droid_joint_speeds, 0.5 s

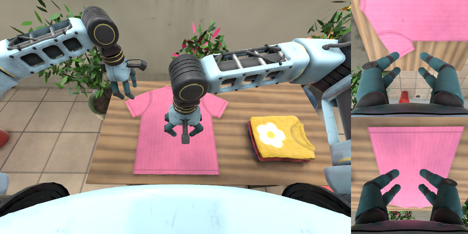R joints 95 25 -93 125 93 -87 9, 311 -24 157, 0 -1 -100, 0 100 -1, 40, tips 19 -28 131, 19 28 131, -19 28 131, -19 -28 131. L joints 89 48 -85 106 90 -94 58, 462 178 170, 0 0 -100, -100 1 0, 40, tips 19 28 131, 19 -28 131, -19 -28 131, -19 28 131. Torso joints 666. Base. Head 0 60. Camera 120 1 569, 49 0 -87, 0 -100 0

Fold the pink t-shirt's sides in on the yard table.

[-0.16, -0.51, -0.15, -0.20, -0.21, 0.10, 0.32, 0.64, 0.000, 0.000, 0.000, 0.000, 0.000, 0.000, 0.000, 0.000, 0.000, 0.000, 0.000, 0.000, -0.14, 0.02, -0.07, -0.09, -0.14, 0.16, -0.73, 0.64, 0.000, 0.000, 0.000, 0.000, 0.000, 0.000, 0.000, 0.000, 0.000, 0.000, 0.000, 0.000, 0.000, 0.000, 0.000, 0.000, 0.00, 0.00]
